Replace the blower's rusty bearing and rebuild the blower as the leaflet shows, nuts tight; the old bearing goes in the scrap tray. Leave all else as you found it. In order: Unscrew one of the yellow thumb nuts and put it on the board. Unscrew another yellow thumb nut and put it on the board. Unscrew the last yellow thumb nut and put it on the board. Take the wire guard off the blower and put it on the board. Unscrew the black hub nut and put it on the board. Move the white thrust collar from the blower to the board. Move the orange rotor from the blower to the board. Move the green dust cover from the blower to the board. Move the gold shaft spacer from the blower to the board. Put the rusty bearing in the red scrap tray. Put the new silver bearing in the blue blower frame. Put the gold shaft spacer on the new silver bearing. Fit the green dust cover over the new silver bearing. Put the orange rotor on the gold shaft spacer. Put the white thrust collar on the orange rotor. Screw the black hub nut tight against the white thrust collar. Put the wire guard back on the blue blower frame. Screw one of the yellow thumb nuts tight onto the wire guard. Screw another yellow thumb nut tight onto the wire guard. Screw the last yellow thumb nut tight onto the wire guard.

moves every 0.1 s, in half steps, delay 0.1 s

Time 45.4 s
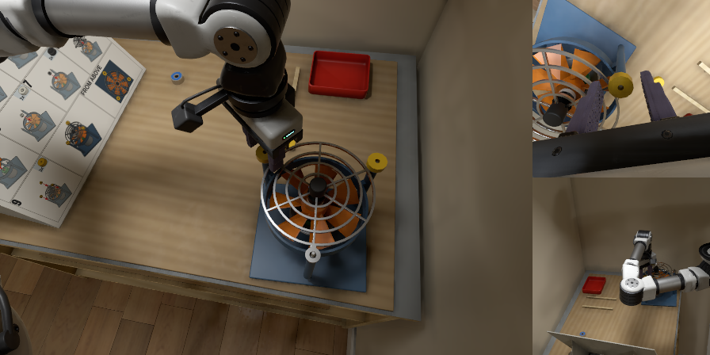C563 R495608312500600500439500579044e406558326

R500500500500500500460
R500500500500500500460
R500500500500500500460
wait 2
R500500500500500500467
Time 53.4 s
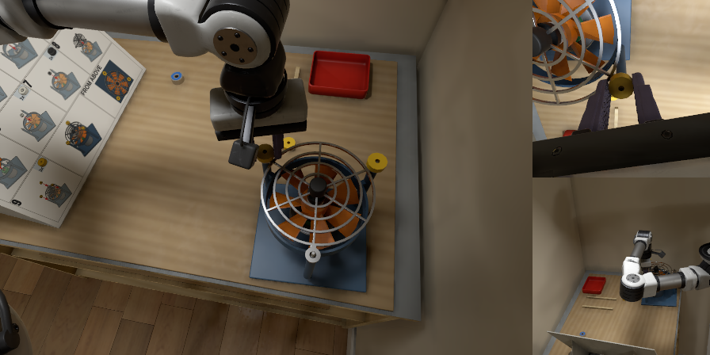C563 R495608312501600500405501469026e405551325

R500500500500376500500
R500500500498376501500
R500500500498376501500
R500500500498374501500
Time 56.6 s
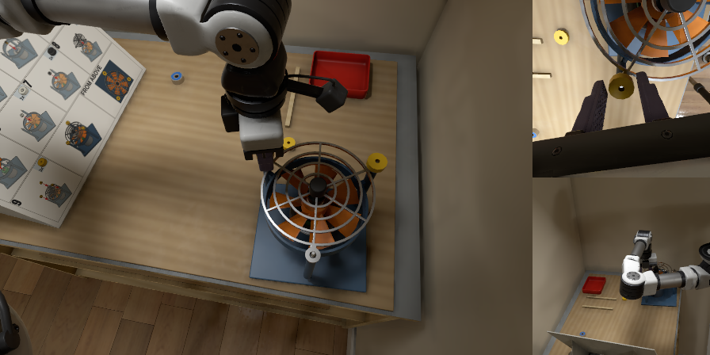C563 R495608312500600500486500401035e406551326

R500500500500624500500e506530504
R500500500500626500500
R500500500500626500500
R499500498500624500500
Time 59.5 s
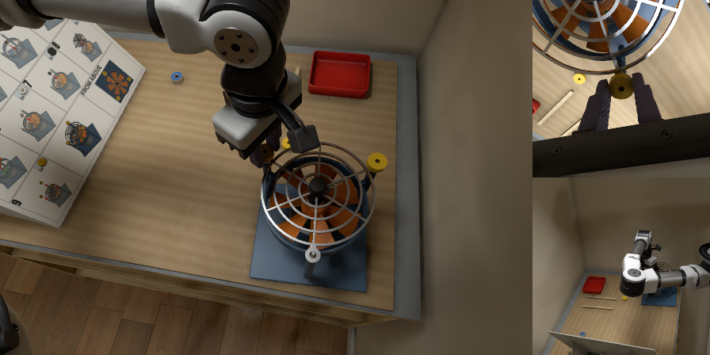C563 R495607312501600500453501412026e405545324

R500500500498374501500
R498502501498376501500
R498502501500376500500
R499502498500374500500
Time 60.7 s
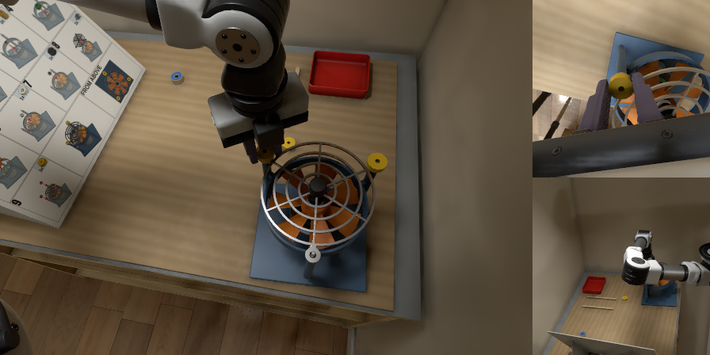C563 R495607312499600500585500553026e406534322

R500502500500470500500
hold
hold
hold
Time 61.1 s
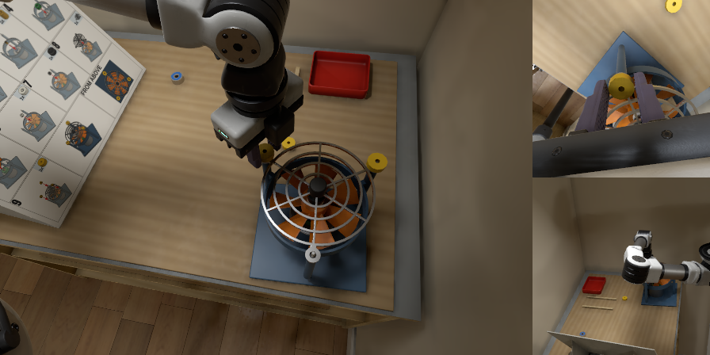C563 R495608312499600500570501571035e406533321

R502500499500508500500
R500500500500548500500
R500500500500594500500
R500500500500620500500
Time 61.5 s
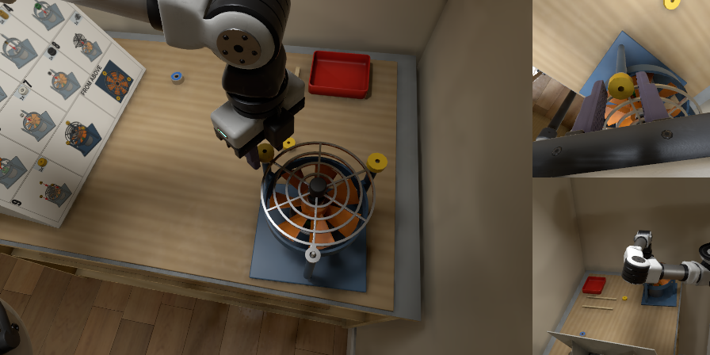C563 R495608312499600500584501555035e406535322

R500500500500626500500e497542511
R500500500500626500500
R500502500500626500500
R500502500500626500500
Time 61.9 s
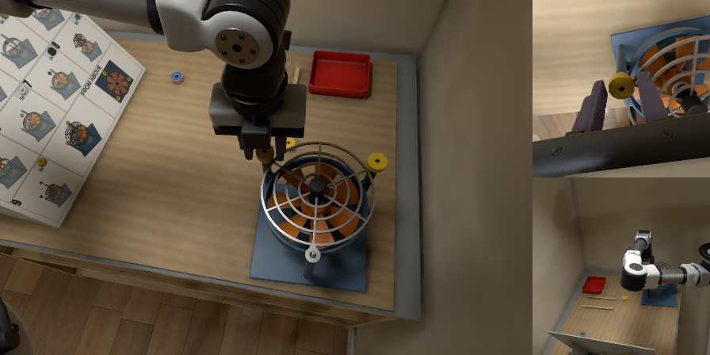C563 R495608312500600500592501460035e406543324

R500500500500626500500
R500500500500626500500
R500500500500626500500
R500500500500626500500e502534506
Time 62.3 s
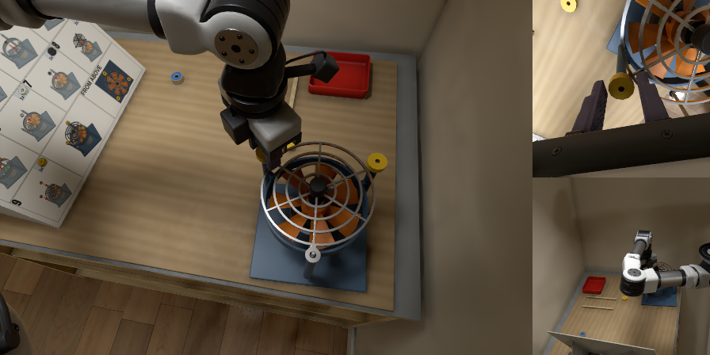C563 R495608312500600500538500407035e405548325

R500500500500626500500
R500500500500626500500
R500500500500626500500
R500500500500626500500
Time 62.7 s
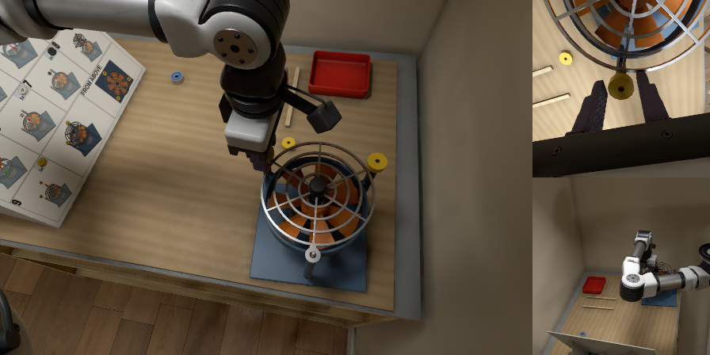C563 R495608312500600500453501412035e406554326

R500500500500626500500
R500500500500626500500
R500500500500626500500e505522503
R500500500500626500500
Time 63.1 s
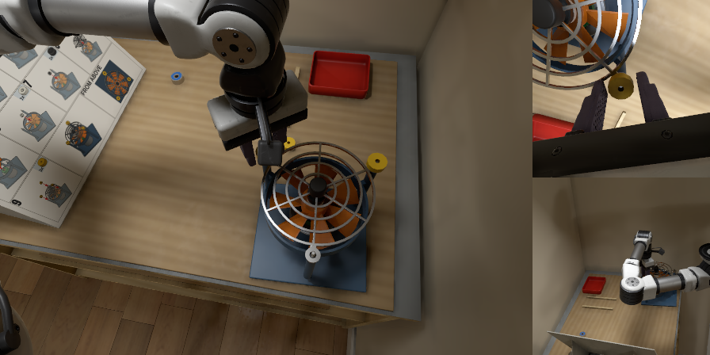C563 R495608312501600500402501481035e406558326

R500500500500626500500
R500500500500626500500
R500500500500626500500e505520503
R500500500500626500500
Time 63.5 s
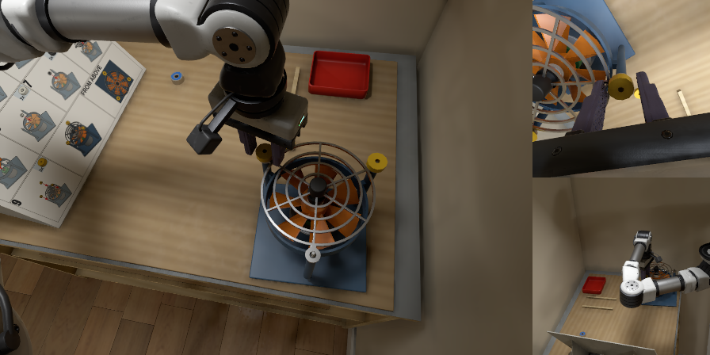C563 R495608312501600499423501563035e406562327

R502500499500618500465
R500500500502578499500
hold
R500500500500506500500
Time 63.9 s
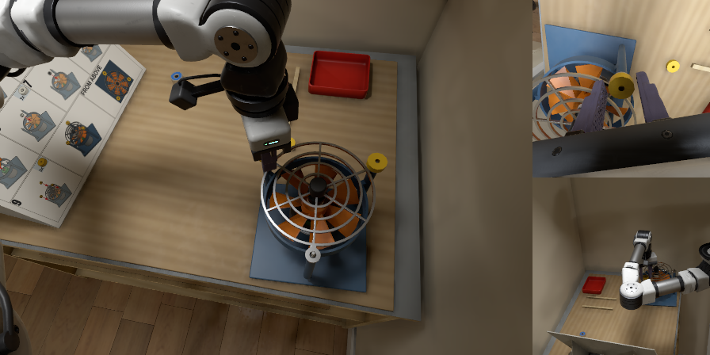C563 R495608312500600499479501598029e407564327

hold
hold
hold
hold
R500500500500450500500e497462497
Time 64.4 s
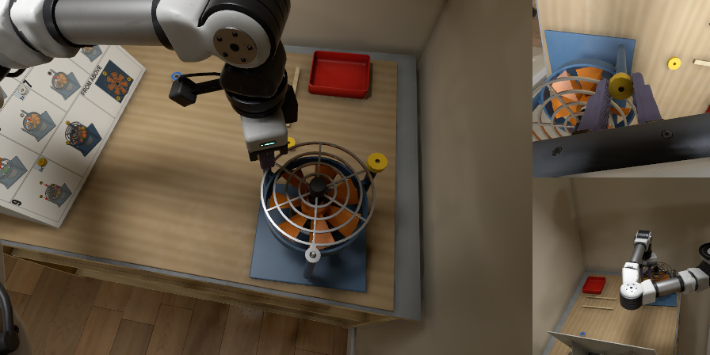C563 R495608312500600499480501598026e407564327

R500500500500402500500
R500500500500376500500
R500500500500374500500
R500500500500374500500
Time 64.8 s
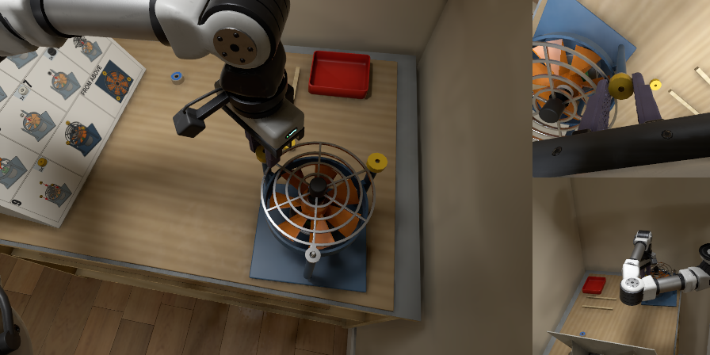C563 R495608312501600500412501548026e406556326

R500500500500374500500
R500500500500374500500
R500500500500374500500
R500500500500374500500
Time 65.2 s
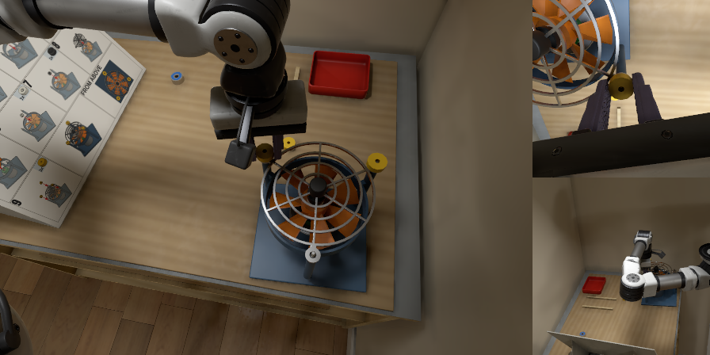C563 R495608312501600500404501473026e406551325

R500500500498372501500
R500500500500372500500
R500500500500374500500
R500500500500374500500
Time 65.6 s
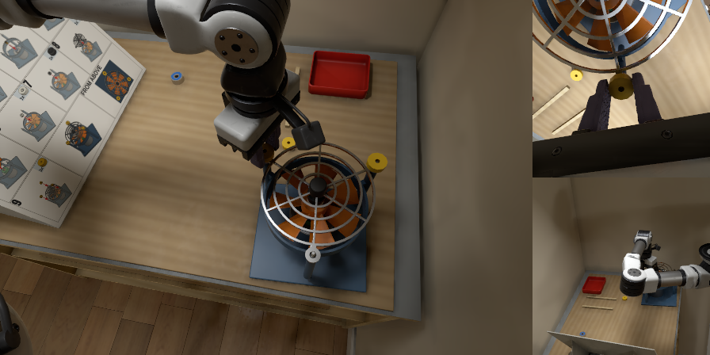C563 R495608312500600500460500408026e405545324

R500500500500374500500e501488497
R500502500500374500500
R500502500500374500500
R499502498500374500500
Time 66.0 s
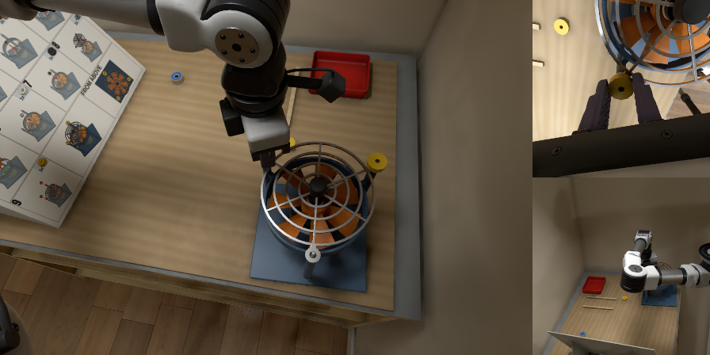C563 R495607312500600500545500411026e406540323

R499502498500374500500
R499502498500374500500
R499502498500374500500e502476493
R499502498500374500500e501490497
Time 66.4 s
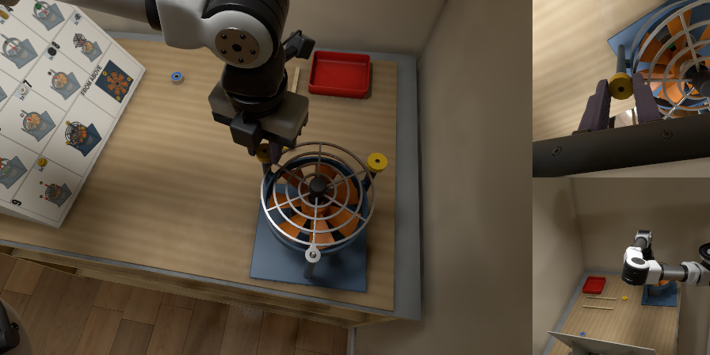C563 R495607312500600500599500489026e406534321

R499502498500374500500e499514504
R499502498498374501500e499508503
R499502498498382501514
R499502498500424500509
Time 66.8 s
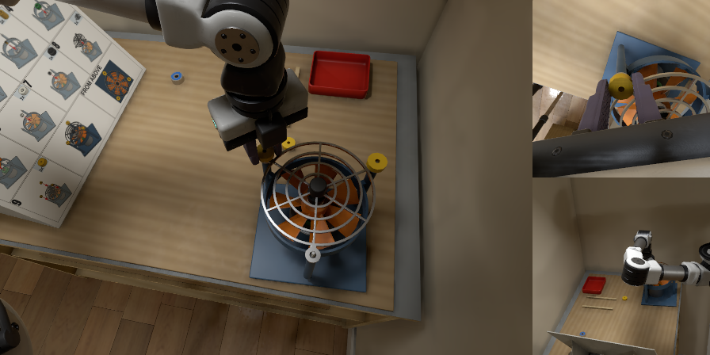C563 R495607312500600500580500560026e406533321

R499502498500468500500
hold
R500500500500508500500e501512504
R500500500500550500500
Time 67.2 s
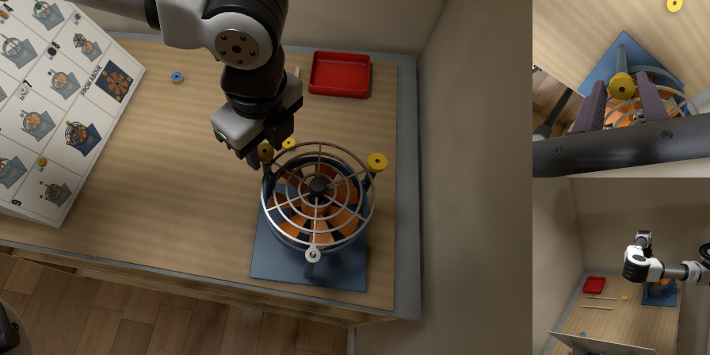C563 R495608312500600500572500570035e406533321

R502500499500594500500
R501500502500618500500
R503500501500624500500
R500500500500624500500
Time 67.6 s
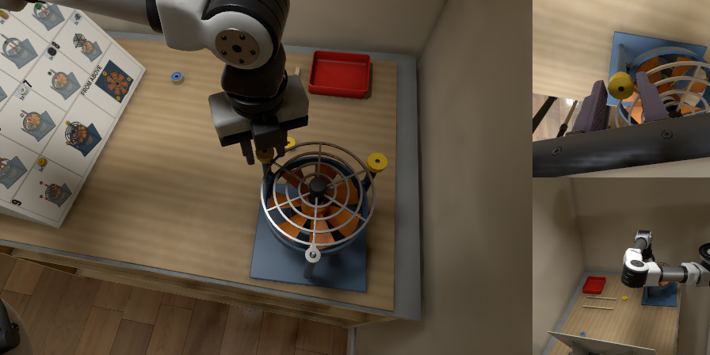C563 R495608312500600500600500504035e406539323

R500500500500626500500
R500500500500624500500e497540509
R500500500500624500500
R500502500500624500500
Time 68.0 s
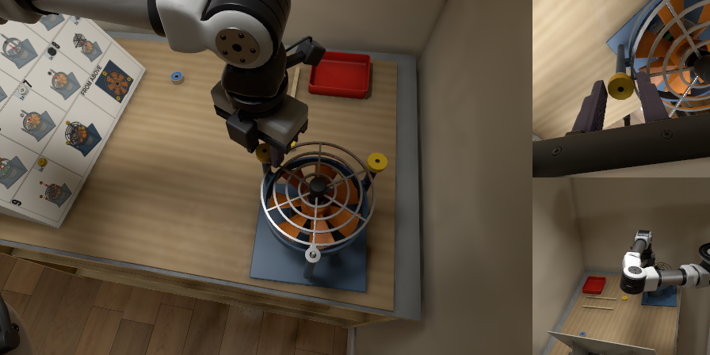C563 R495608312500600500567500426035e406546325

R500502500500626500500
R500500500500624500500
R500500500499624498500
R500500500500624500500
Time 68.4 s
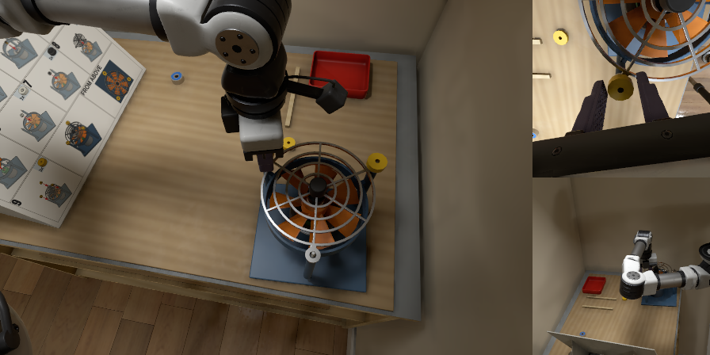C563 R495608312500600500476500403035e406551325

R500500500500624500500
R500500500500624500500
R500500500500624500500e501530504
R500500500500626500500
